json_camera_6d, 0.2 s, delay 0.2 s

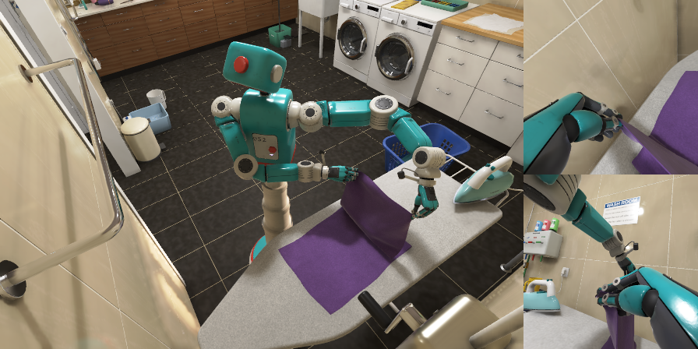R 311 -9 930, 94 8 33, 33 0 -94, 0, tips 9 28 83, 17 34 83, 2 32 85, -8 28 81, -17 30 72. L 423 113 782, -25 73 63, -26 -68 69, 0, tips 10 -30 82, 14 -36 84, 2 -29 83, -8 -29 81, -18 -30 72. Camera 1771, -9 -69 -72
{"right": {"position": [0.311, -0.009, 0.930], "rotation": [0.077, -0.997, 0.029, 0.332, -0.002, -0.943], "gripper": 0.000, "thumb": [0.009, 0.028, 0.083], "index": [0.017, 0.034, 0.083], "middle": [0.002, 0.032, 0.085], "ring": [-0.008, 0.028, 0.081], "little": [-0.017, 0.030, 0.072]}, "left": {"position": [0.423, 0.113, 0.782], "rotation": [-0.933, -0.009, -0.360, -0.258, -0.680, 0.686], "gripper": 0.000, "thumb": [0.010, -0.030, 0.082], "index": [0.014, -0.036, 0.084], "middle": [0.002, -0.029, 0.083], "ring": [-0.008, -0.029, 0.081], "little": [-0.018, -0.030, 0.072]}}

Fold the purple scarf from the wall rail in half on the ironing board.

{"right": {"position": [0.313, 0.017, 0.958], "rotation": [0.076, -0.997, 0.030, 0.333, -0.003, -0.943], "gripper": 0.000, "thumb": [0.011, 0.042, 0.078], "index": [0.013, 0.024, 0.079], "middle": [0.003, 0.026, 0.081], "ring": [-0.008, 0.029, 0.080], "little": [-0.018, 0.030, 0.073]}, "left": {"position": [0.425, 0.139, 0.809], "rotation": [-0.933, -0.009, -0.359, -0.258, -0.680, 0.686], "gripper": 0.000, "thumb": [0.011, -0.043, 0.078], "index": [0.013, -0.027, 0.081], "middle": [0.003, -0.026, 0.082], "ring": [-0.008, -0.030, 0.081], "little": [-0.017, -0.030, 0.072]}}
